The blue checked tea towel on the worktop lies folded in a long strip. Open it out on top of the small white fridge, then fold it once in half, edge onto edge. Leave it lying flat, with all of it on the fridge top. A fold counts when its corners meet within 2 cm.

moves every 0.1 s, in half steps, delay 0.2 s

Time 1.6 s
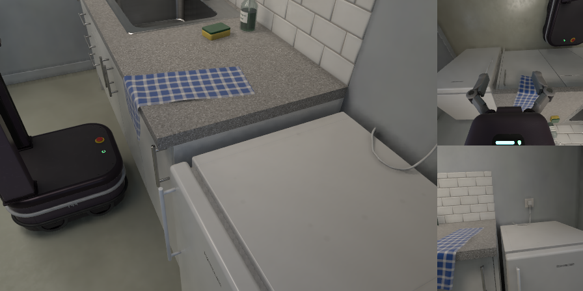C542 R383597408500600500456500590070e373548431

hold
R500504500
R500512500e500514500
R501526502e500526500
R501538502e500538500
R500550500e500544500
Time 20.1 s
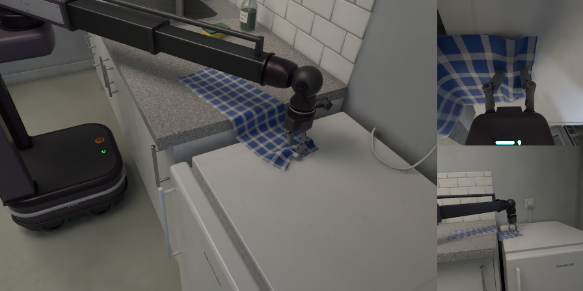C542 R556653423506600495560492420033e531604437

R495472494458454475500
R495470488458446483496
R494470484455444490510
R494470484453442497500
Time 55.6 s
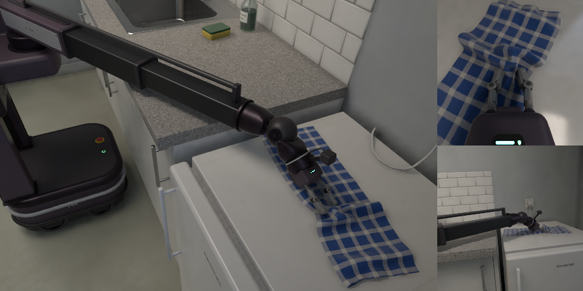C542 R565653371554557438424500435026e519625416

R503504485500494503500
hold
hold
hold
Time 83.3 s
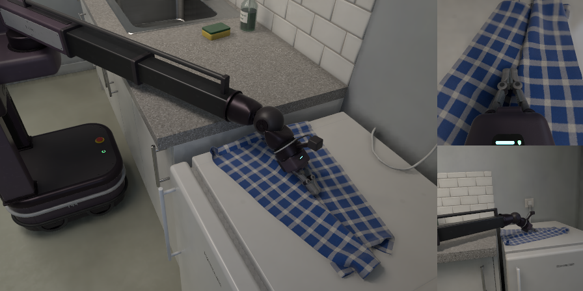C542 R561653383557558442429500430000e512625425

R505502493
R506502485
R511504475
R511504470
R513504466
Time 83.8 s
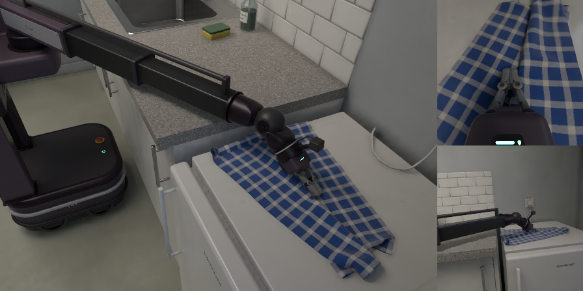C542 R561653382558558442429500430000e512625424

R512504464
R512504464500498503500
R512504464
R511506470
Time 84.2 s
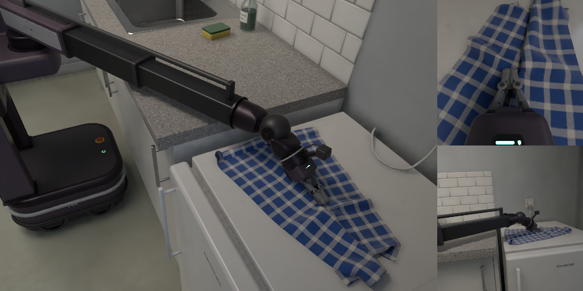C542 R564653376558558443429500429000e515625418

R508506478
R504506486
hold
hold
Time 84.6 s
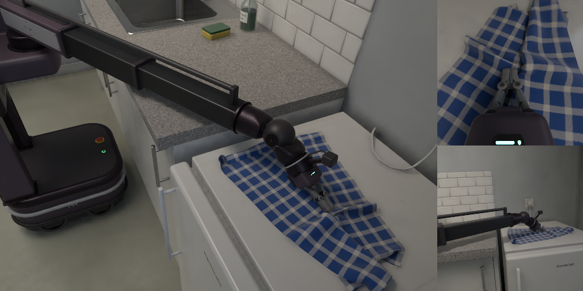C542 R565653371558558443430500429000e517625413

hold
R501506502
R499506508
R496506517
R495506522503500500500
R495506519
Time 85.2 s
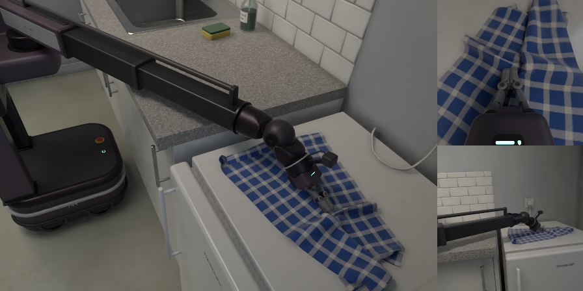C542 R565653371558558443430500429000e517625413

R497506515
R499506508
hold
hold
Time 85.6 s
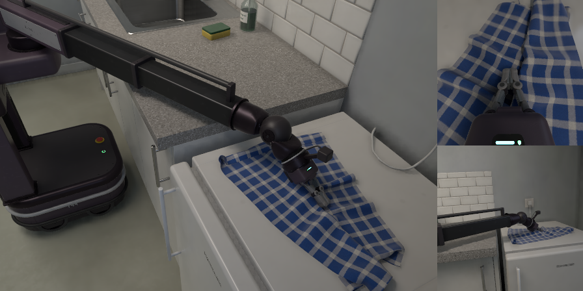C542 R564653375558558443430500429000e515625417

hold
R500492500495500494500
R499478498487502487500
R489464483483504483500
R476460465482506481524
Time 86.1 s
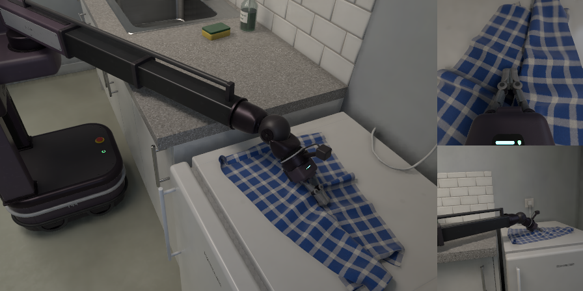C542 R564652375559555441430500429000e514625417

R464472441487508487500
R458488431493508495500
R454502423501506502500
R454514426505504506500
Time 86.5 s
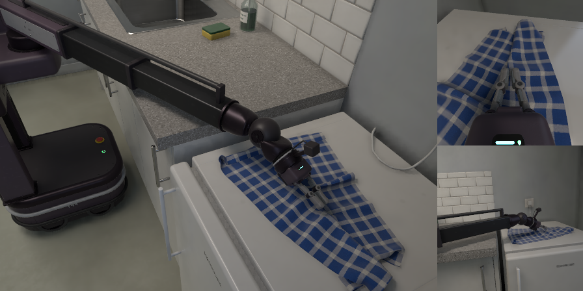C542 R558645367561542433426500432010e509625415

R464518441509504508500
R474516459509502508500
R488510479
hold
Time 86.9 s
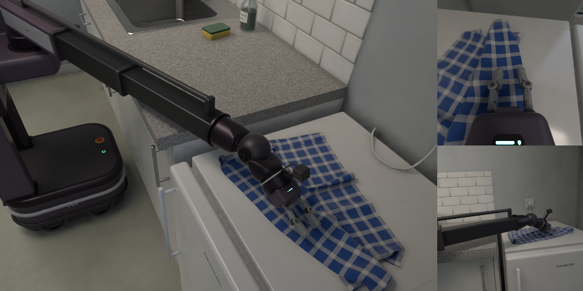C542 R550648352557548433424500435024e503625402

hold
R493504495501502502500
R488508489505502503500
R490516488508500506500
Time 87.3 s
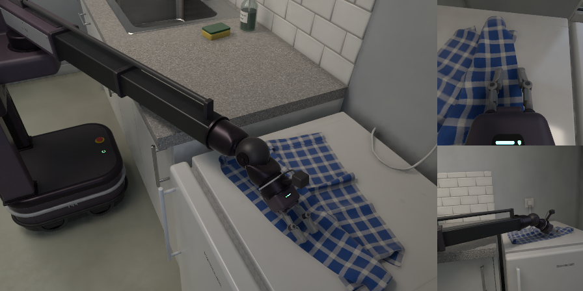C542 R549649351557550434424500435024e502625398

R495520494510500509500
R500518497509500508500
R500514500508500506500
hold
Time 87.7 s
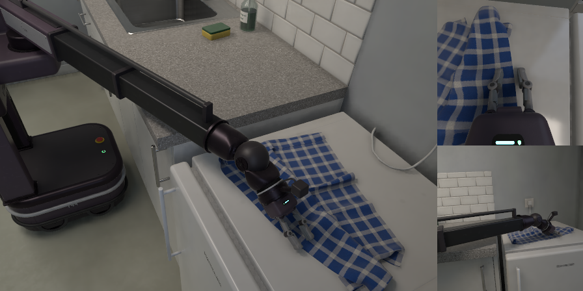C542 R547652349553556437424500435024e501625395

R500506500
R502506499
hold
R502506499500500503476
hold
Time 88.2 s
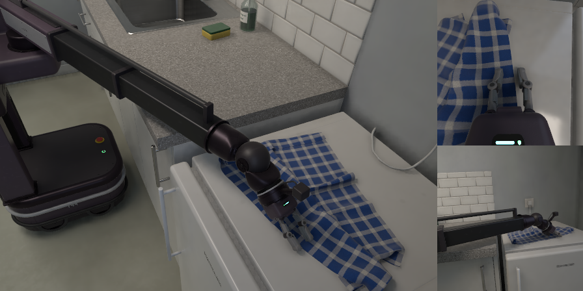C542 R547653349553558438424501435024e502624394

hold
hold
hold
hold
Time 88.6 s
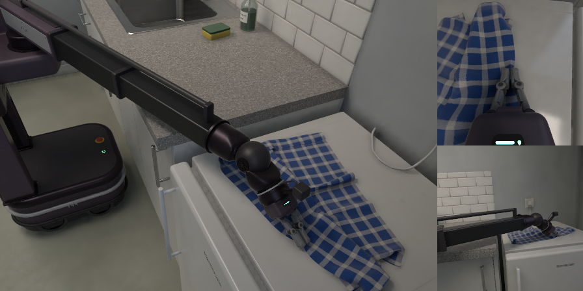C542 R547653349553558438424500435002e502625395

hold
R496500495497502500500
R490494498495502497500
R484484500489502493500
R480476501487502490500
R483478501488500492500
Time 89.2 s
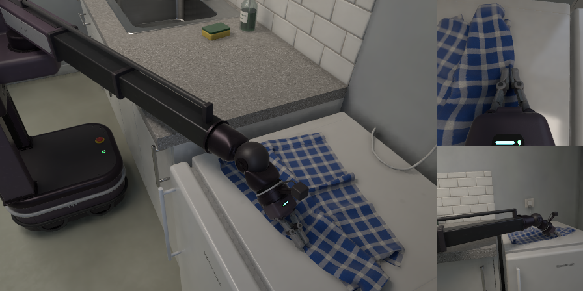C542 R546652349553557437423500436002e501625395

R487484500491500492500
R493490501
hold
hold
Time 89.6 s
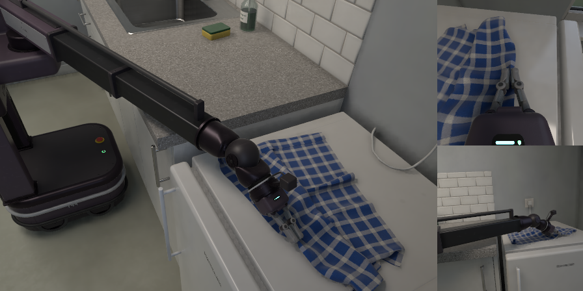C542 R542648349556549432423499436002e496625398

hold
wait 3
R487492503496504498500
R468486506492510494500
R445482509491516492500
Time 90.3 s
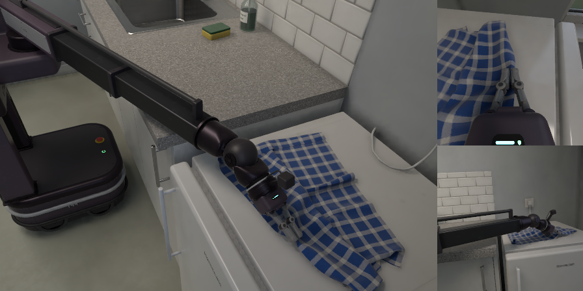C542 R542648349556547432423499437002e496625398

R430486509493522495500
R424492509496526498500
R426500502500526500500
R434516487508524504500
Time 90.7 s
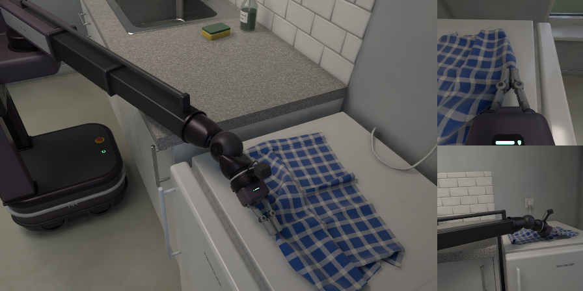C542 R529645351548541423415500447002e488625403

R443528475516522507500
R464532470520514509500
R487526475518508509500
R500516484
